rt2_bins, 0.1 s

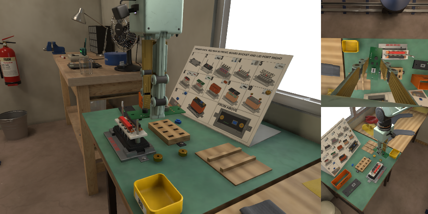R 839 -303 156, 0 0 -100, 13 99 0, 46. Camera 620 -735 325, 46 82 -34, 88 -48 2

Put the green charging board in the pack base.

0 127 132 130 129 128 114 202
